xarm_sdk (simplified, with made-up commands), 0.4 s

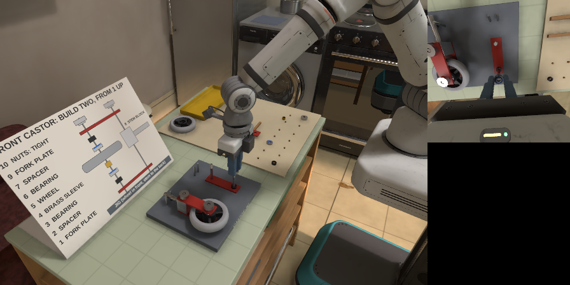R 426 424 895, 0 0 -100, 10 -100 0, 21. Camera 87 975 1453, 48 -65 -59, -81 -59 -1
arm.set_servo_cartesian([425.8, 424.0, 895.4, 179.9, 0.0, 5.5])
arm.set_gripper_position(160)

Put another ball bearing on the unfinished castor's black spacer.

arm.set_servo_cartesian([426.2, 423.7, 886.5, 179.9, 0.0, 5.5])
arm.set_gripper_position(78)
